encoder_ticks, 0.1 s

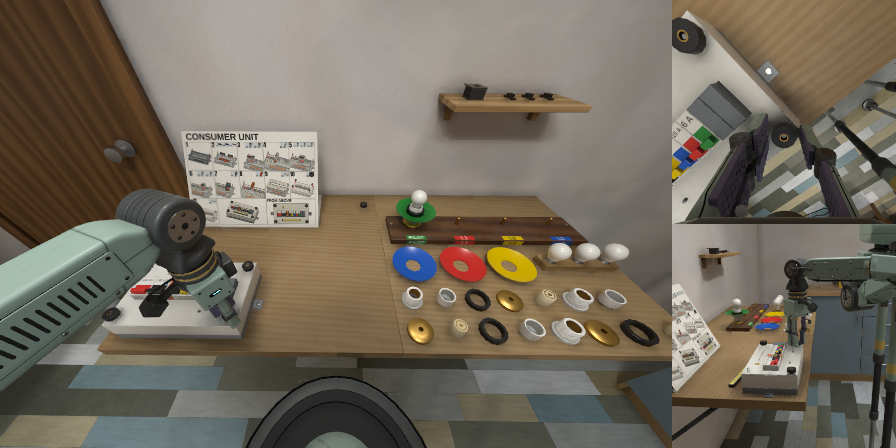R joints -117 109 72 135 64 88 -158, 453 217 85, 0 0 -100, -67 -74 0, 34. Torso joints 579. Base. Head 0 42. Camera 240 0 515, 74 0 -67, 0 -100 0
720,3291,2872,3583,2777,3051,246,34,579,0,0,2048,2049,2526

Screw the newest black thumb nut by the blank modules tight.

721,3290,2873,3583,2778,3051,213,34,580,0,0,2048,2048,2526
